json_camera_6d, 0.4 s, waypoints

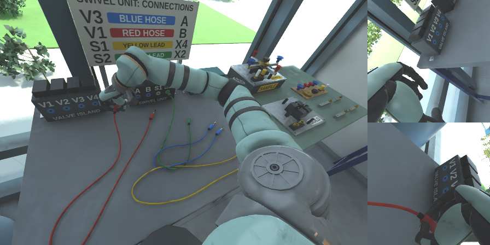R -235 -40 506, -8 58 81, -100 -7 -5, 2, tips 15 28 90, 15 47 92, 5 37 54. L -557 59 272, -16 66 74, -22 70 -68, 22, tips 14 -15 91, 13 -64 92, 6 -37 62. Base. Head -44 39. Camera 458, 16 -66 -74
{"right": {"position": [-0.235, -0.040, 0.506], "rotation": [-0.028, 0.813, -0.581, -0.996, -0.072, -0.053], "gripper": 0.002, "thumb": [0.015, 0.028, 0.090], "index": [0.015, 0.047, 0.092], "middle": [0.005, 0.037, 0.054]}, "left": {"position": [-0.557, 0.059, 0.272], "rotation": [0.962, 0.271, -0.027, -0.217, 0.703, -0.677], "gripper": 0.022, "thumb": [0.014, -0.015, 0.091], "index": [0.013, -0.064, 0.092], "middle": [0.006, -0.037, 0.062]}, "base": [0.000, 0.000, 0.000], "head": [-0.773, 0.677]}

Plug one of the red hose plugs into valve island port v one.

{"right": {"position": [-0.321, 0.001, 0.444], "rotation": [0.237, 0.819, -0.522, -0.959, 0.110, -0.262], "gripper": 0.000, "thumb": [0.019, 0.052, 0.073], "index": [0.022, 0.023, 0.071], "middle": [0.005, 0.038, 0.052]}, "left": {"position": [-0.557, 0.059, 0.272], "rotation": [0.962, 0.271, -0.028, -0.217, 0.704, -0.676], "gripper": 0.022, "thumb": [0.014, -0.015, 0.091], "index": [0.013, -0.064, 0.091], "middle": [0.006, -0.037, 0.062]}, "base": [0.000, 0.000, 0.000], "head": [-0.772, 0.678]}
